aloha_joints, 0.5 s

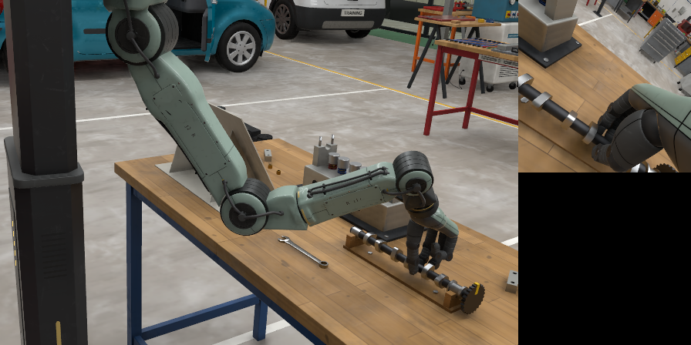R joints 34 28 88 21 -92 -39, 631 -269 907, -9 -2 -100, 98 18 -10, 14, tips 20 39 149, 31 71 150, 8 73 150, -13 48 79. Torso joints 656. Base. Camera -233 -1195 1549, 41 84 -35, 91 -42 7
[0.592, 0.494, 1.534, 0.373, -1.612, -0.674, 0.12, 0.020, 0.039, 0.149, 0.031, 0.071, 0.150, 0.008, 0.073, 0.150, -0.013, 0.048, 0.079, 0.656, 0.000, 0.000, 0.000]

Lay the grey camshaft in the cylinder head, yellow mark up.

[0.594, 0.496, 1.550, 0.375, -1.627, -0.670, 0.00, 0.025, 0.078, 0.131, 0.027, 0.050, 0.141, 0.007, 0.053, 0.140, -0.013, 0.048, 0.072, 0.656, 0.000, 0.000, 0.000]
